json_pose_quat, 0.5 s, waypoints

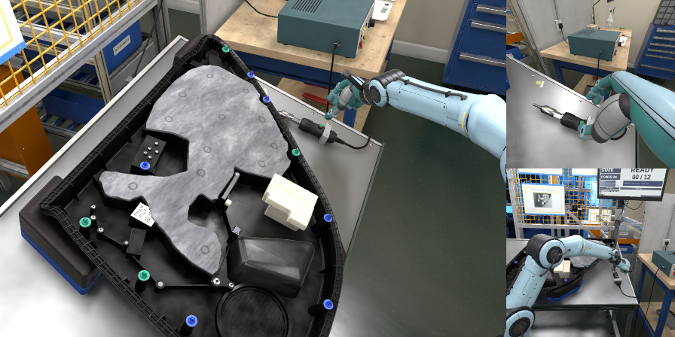R 803 -528 985, 54 3 -84, 9 -100 2, 58, tips 18 20 147, 28 96 149, 7 94 149, -11 48 78, -25 46 71. Camera 601 593 1830, 26 -66 -70, -93 -38 0
{"arm": {"position": [0.803, -0.528, 0.985], "rotation": [0.002, -0.958, -0.048, -0.284], "gripper": 0.058, "thumb": [0.018, 0.020, 0.147], "index": [0.028, 0.096, 0.149], "middle": [0.007, 0.094, 0.149], "ring": [-0.011, 0.048, 0.078], "little": [-0.025, 0.046, 0.071]}}

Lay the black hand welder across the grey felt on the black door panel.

{"arm": {"position": [0.811, -0.528, 0.974], "rotation": [-0.001, -0.957, -0.046, -0.286], "gripper": 0.062, "thumb": [0.018, 0.016, 0.148], "index": [0.028, 0.095, 0.149], "middle": [0.007, 0.095, 0.149], "ring": [-0.012, 0.048, 0.079]}}
